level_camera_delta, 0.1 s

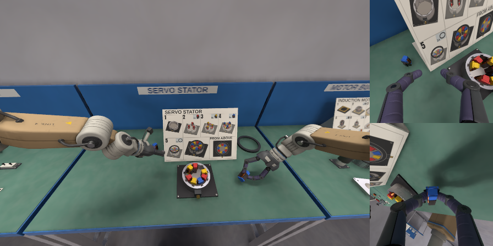R 299 554 330, -61 79 -6, 65 45 -61, 16, tips 0 -15 146, 0 18 147. L -130 460 396, 31 76 58, 88 0 -48, 38, tips 0 27 146, 0 -27 147. Base. Head -1 37. Camera 612, 0 60 80, 100 0 0

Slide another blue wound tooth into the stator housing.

R511487509514512475485t500520490i500467483 L500500499500500500499i500500500
